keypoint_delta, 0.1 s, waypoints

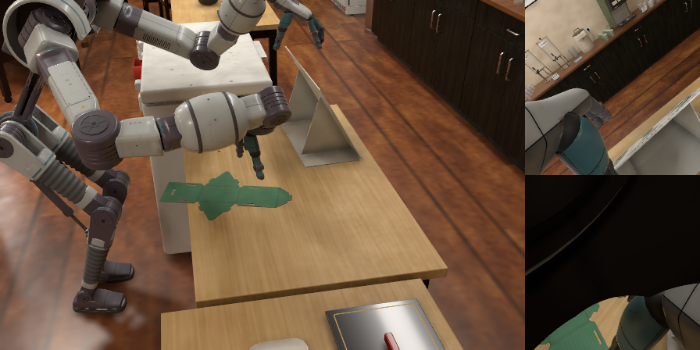R -59 817 1409, 0 100 0, -44 0 90, 85, tips 21 -14 152, 22 129 153, 8 54 93. L 104 602 1826, 0 100 0, -100 0 -2, 119, tips 21 13 152, 30 -130 154, 6 -130 154. Base. Camera 1674, -1 52 85, 100 3 0

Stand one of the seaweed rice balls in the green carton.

R500500500498500504502500496t500500500i500500500m500500500 L500500500 B498492498
